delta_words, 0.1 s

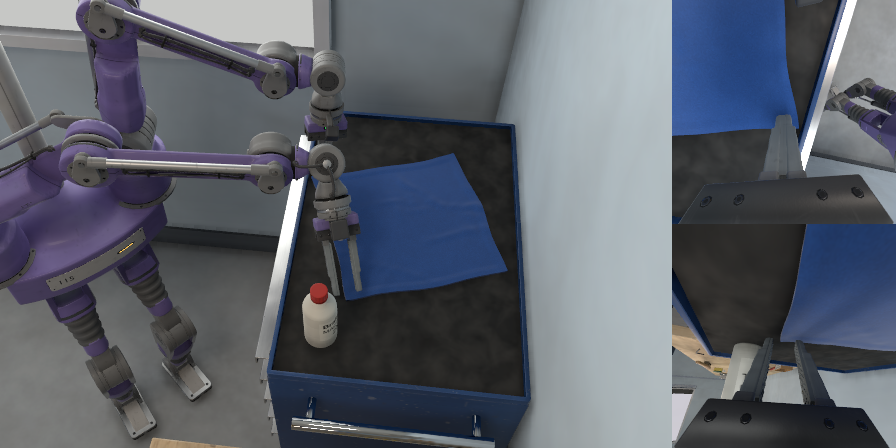R 15 1111 709, 16 73 -67, 97 -1 22, 32. L -32 1110 993, -5 97 -23, -97 -10 -23, 0. Camera 1134, 0 79 61, 100 0 0

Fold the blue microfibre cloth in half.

R right 1 down 11 tipaway 0 L down 10
